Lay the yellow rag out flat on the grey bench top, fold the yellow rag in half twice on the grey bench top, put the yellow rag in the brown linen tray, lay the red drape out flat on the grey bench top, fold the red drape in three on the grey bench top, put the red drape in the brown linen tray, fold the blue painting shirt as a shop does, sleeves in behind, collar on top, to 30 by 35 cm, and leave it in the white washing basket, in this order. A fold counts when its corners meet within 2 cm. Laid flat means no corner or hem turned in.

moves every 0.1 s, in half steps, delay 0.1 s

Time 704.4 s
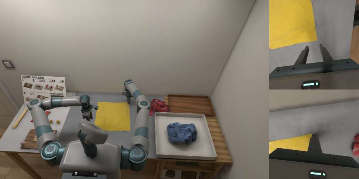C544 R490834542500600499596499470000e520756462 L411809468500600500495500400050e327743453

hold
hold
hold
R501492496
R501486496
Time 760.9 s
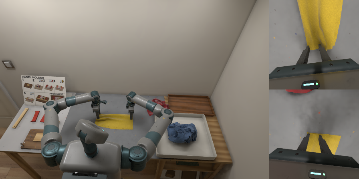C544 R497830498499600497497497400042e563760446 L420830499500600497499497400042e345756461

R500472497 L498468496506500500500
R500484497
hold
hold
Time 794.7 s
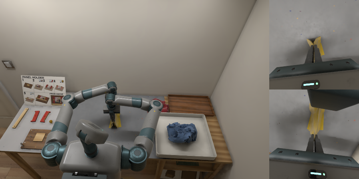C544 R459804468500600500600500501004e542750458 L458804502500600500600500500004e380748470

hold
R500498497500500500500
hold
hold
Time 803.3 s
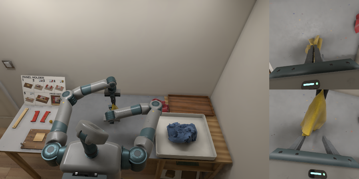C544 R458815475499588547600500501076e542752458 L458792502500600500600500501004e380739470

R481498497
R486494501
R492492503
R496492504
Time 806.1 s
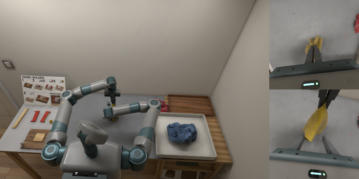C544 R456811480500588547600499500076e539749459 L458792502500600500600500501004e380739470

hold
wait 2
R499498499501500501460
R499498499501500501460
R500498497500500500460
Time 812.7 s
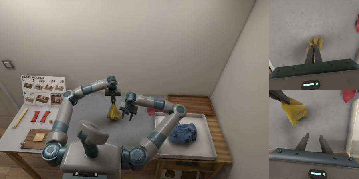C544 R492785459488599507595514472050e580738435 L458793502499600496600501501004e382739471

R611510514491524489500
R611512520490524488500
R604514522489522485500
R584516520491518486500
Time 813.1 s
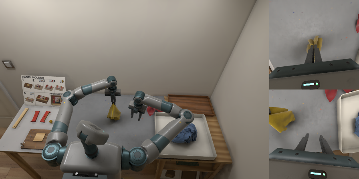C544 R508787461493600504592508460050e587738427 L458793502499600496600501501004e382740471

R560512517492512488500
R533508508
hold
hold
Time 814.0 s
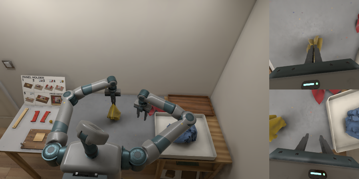C544 R518790464499600499589500454050e591739423 L458793502499600496600501501004e382740471

R496496499
hold
hold
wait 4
L495502490506500500500
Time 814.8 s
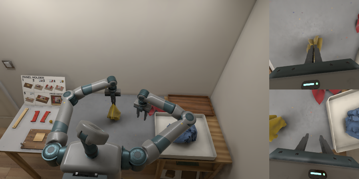C544 R518789464499600500589500454050e591739424 L458793502499600496600501501004e382740471

L495508482514500499500
L494518468525500499500
R497498497 L495524458532500497500
L496528453537502495500e457510496
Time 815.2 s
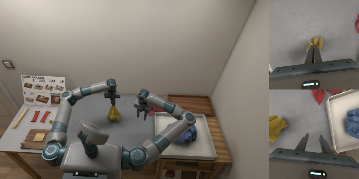C544 R518789464499600499589500454050e591739424 L458795499499600506600501501004e379740470

L495530452538502497500
L496536453535500497500
L499540453532500497500
L499542456531500499500
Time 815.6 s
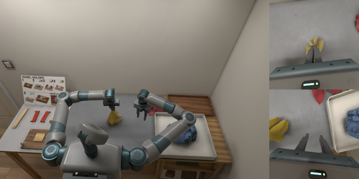C544 R518789464499600499589500454050e591739424 L457801491501596529600499501004e372743470

L496544456528500499500
L495546458528500499500
L497548459525500499500
L498548460525500499500
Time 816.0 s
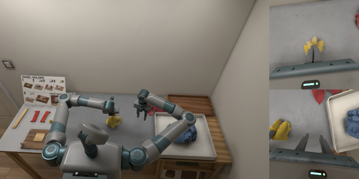C544 R518789464499600499589500454050e591739424 L457808485502591542600498500004e372746470

L498548460525500499500
L497546459525500499500e525536499
L495546455525500499500e528522501
L492544455525500499500e534506504
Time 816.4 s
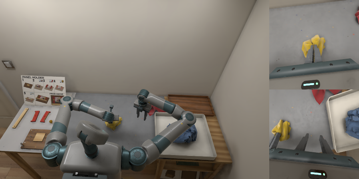C544 R518789464499600499589500454050e591739424 L457816479502584555600497500004e375753469

L494546454523500499500e544498505
L495544455523500499500e558494504
L498540455520500499500e568494502
L500532462517500499500e560494503
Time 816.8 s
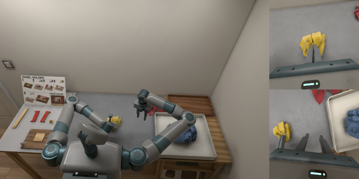C544 R518789464499600499589500454050e590739424 L456825471503574567600496499004e385753470

L499522469511500499500e548496501
L498512482
hold
hold
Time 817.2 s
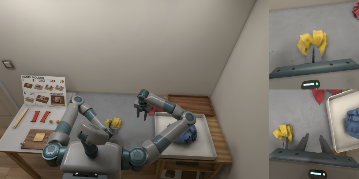C544 R518789464499600499589500454050e590739424 L456827467503571570600496499004e391753470

hold
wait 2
L499500499500500500522
hold
hold
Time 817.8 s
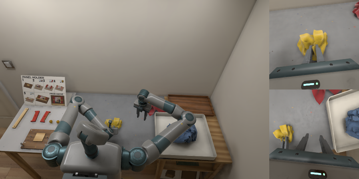C544 R518789464499600500589500454050e590739424 L456828467503571570600496499027e392753470

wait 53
L497500497
hold
hold
hold
R499498499501502499500 L498492490e513476501
L498482479e530460500
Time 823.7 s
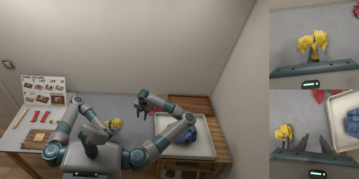C544 R518789464499600500589500454050e590739424 L456828467503571570600496499026e392753470

R499496499e497494503 L495466461e544444499
R499496499501500499500 L493454448501502501500e552432499
R497496500 L491438451499502501500e539426495
R493500505 L488432462494504503500e521410495
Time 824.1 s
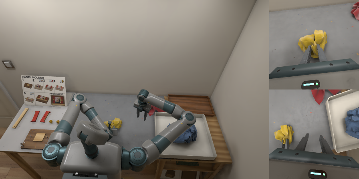C544 R518789465500600500589500453050e590738424 L456823461504571571600496499026e399742470

R484508515500496506500 L486430482486510506500
R473514527499494510500 L482434499478516510500e430394496
R465522533501492514500 L478442507471522511500
R459524533502492513500 L475450510468524511500
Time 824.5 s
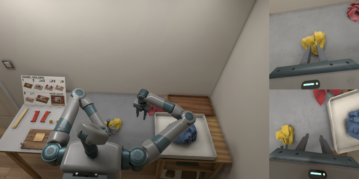C544 R516790467498600500589502455050e590739425 L454813458504575566600499494026e396731470

R458524532502492513500 L474458511468528509500
R457522529502492513500 L475464513468528509500
R457520529503492511500 L474470514469530507500
R455516529503492511500 L474478517472532507500e394466474
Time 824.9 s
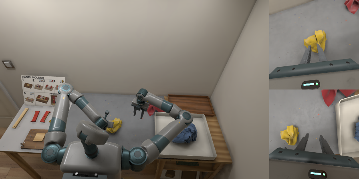C544 R509795473490599500591510459050e586744429 L449806461508587549597504478026e373716467

R456514528503494508500 L471484520473534506500
R455512526502494507500 L470488524473536506500
R457510523502494507500 L469490528475536504500
R457510523502494507500 L469492531476536503500
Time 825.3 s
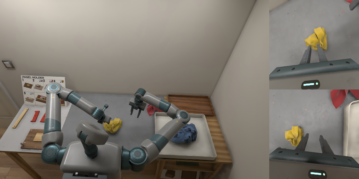C544 R503798477485599501592514463050e583746432 L446803464512593535592503462026e361713464

R456510522503494506500 L468494533477538501500
R457510520502494504500 L469494534477538501500
R456510519502494504500 L469494537480540501500
R458508516 L472494540483540498500e455518487
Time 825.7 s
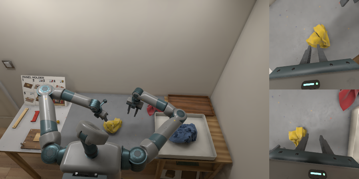C544 R496799481482598501592517466050e579748436 L441802470516597519582498443026e348715460

R458506513503496503500 L471496544484540497500
R462502512 L470498545484540497500
R468502509501496501500 L475500537487532496500
R476500505 L481500526491524498500
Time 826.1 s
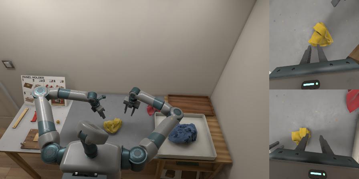C544 R490801484480598501593519469050e574749440 L436802477519598505568491427026e341718458

L489500512496514499500
R493498499
hold
hold
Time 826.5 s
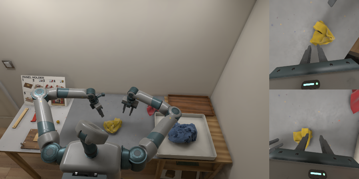C544 R487801485480598501593519470050e572749442 L434802480521598499559487420026e339720457

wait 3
R501498499 L501498499
R503498497 L501496499
hold
hold
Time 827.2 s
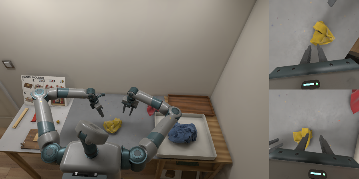C544 R487801485480598501593519470050e572749441 L434802480521598499559487420026e340720458

hold
hold
R500500497499500501472 L499498499501506499503
L499498499500514497500
R500500497497498506500 L499498499501526496497
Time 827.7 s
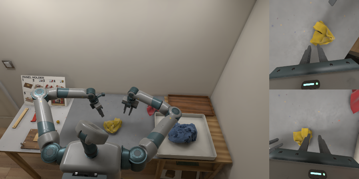C544 R487801485480598501593520469022e573749441 L434802480521598499557487419029e339721457

R497500497496496507500 L499498499503536494500
R497500497495494509500 L500498497504542493500
R497500497495494509500 L500500497504546490500
R499498499495494509500 L500500497504546490500
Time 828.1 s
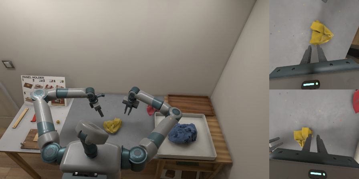C544 R487802485476597498593522471022e573750441 L434802480524597496541486410025e338723457

R499500499496494510500 L500500497505546488500
R499500499496494510500 L500500497505544488500e493520499
R497500497495496509500 L500500497507544490500
R497500497495496509500 L500502497507544490500
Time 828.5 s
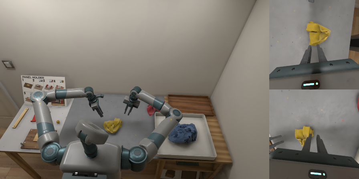C544 R487802485471596495593527474022e574752440 L434802480528596492515487402025e336727457

R496500496495496509500 L500502497506544487500
R496502496495494509500 L500502497506544487500
R497502497496494510500 L501500496506544487500
R494502497496494510500 L501502493509544487500
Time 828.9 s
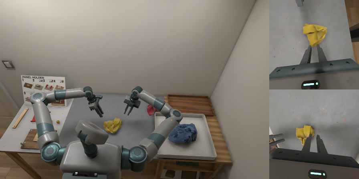C544 R486802485466594491592530475022e575754439 L434803480532594488490491401025e334730456

R496504496496496510500 L501502496509544487500
R494504495495496509500 L501502496509544487500
R494506495495496509500 L500504497508544485500
R493506496495496509500 L501506496509544484500
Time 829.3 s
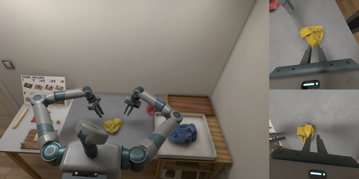C544 R485803484461591487591535477022e575756438 L434803480536592483462498408025e333735456

R491508495496494510500 L501508496509544484500
R490508493496494510500 L501508496510542483500
R490508493496494510500 L501510496510542483500
R488510495496496510500 L503510494510542483500e500526500
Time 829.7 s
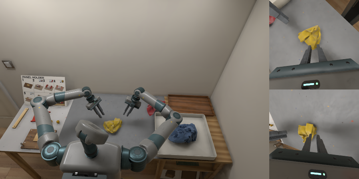C544 R484805484457589483589540479022e575759438 L434805480540589479441507420025e332741455

R484512494496496510500 L504512496512542484500
R481516491496496510500 L504516496513540482500
R478520488496496510500 L504522496513540482500
R470532486496496507500 L507536493512538481500
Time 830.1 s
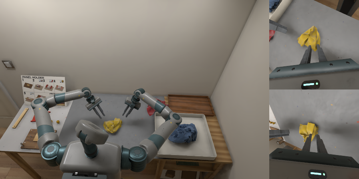C544 R482807483453586481588544480022e574761438 L435807479542587476427517434025e331744455

R459544482496496507500 L511546491512534484500
R452556481e478534510 L518558486508524488500
R451562480 L523562483
R461554481 L526554483
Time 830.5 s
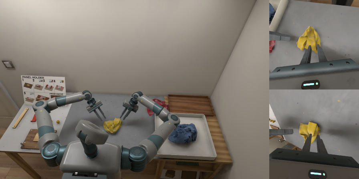C544 R474816480450584478586547481022e571768439 L437816478545585472418527450025e332753455

R474540484 L523540483
R485522489 L514522488
hold
hold
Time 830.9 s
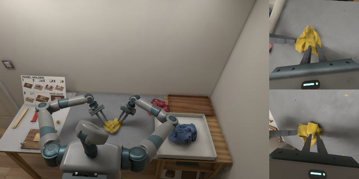C544 R471821478450584478586547481022e570771439 L440822476545585472418528450025e334756456

hold
R499498499
hold
R499500499 L500500497
R497502497 L501504496
R494508495 L504510493e506502503
R490516493 L507518490
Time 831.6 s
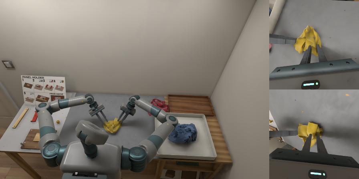C544 R470822478450584478586547481022e570771439 L440822475545585473418528450025e334757456

R488522492 L508522488
R487524491499500501500 L509526490
R488522492 L510524492
R491516492 L510518492
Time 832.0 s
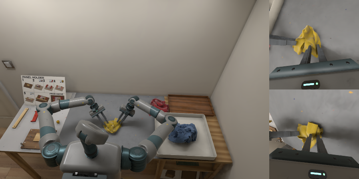C544 R468825477449583478586547481022e568773439 L442826474545585473418528450025e335758456

R494510495 L507512493
hold
hold
hold
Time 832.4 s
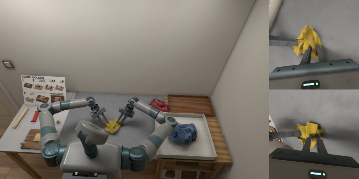C544 R468827477449583477586547481022e568774439 L443828473545585472418528450025e336759456

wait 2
R499498499500500500490 L499498499500500500475
R499498499500500500490
R500498497500500500491
R500498497500500500494
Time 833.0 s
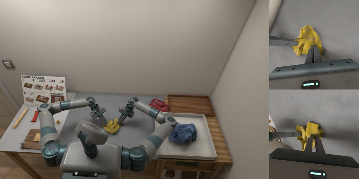C544 R467827477449583477586547480007e568774439 L443828473545585472418528450003e336759456

hold
hold
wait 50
R503490497500504497500 L497490500500496503500
R506482497498510493500 L492480500499490507500
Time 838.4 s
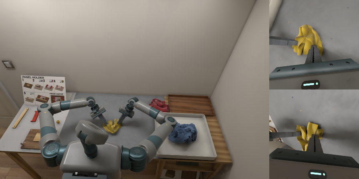C544 R467827477449583477586547480003e568774439 L443828473545585472418528450003e336759456

R513470495496520486500 L486466501499482513500
R515460492493528480500 L482456499499476518500
R517454491492534476500 L479450500499474518500
R517452491492538476500 L477448498498472520500
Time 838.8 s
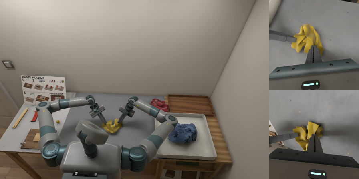C544 R469823476453586481586540469003e569771439 L441823474542588477422522442003e335755456

R515454492492538476500 L477450498498470520500
R517456494492540479500 L476454497497470519500e496444502
R520458493491540481500 L477456495498470517500
R521460492491540481500e506458505 L477458495498470514500
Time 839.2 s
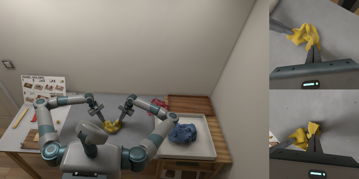C544 R472816475461591486582527449003e570763441 L437816474535592482430513429003e334746457

R522460490491540483500 L480460495498470514500
R522462490492540482500 L480464495498470514500
R524464489492542485500 L481464494498472514500
R525462490492542485500 L480464495498472514500
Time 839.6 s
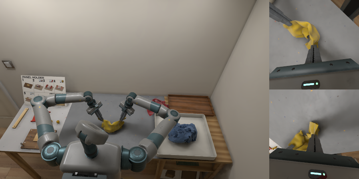C544 R476809474468594490568516428003e572755441 L433809473530595487444506417003e332736456

R524464489492544485500 L481462497499470513500
R519464488494542486500 L481464494499470513500
R516464488495544487500 L483462492499470513500
R514464488495544487500 L485462492499470510500
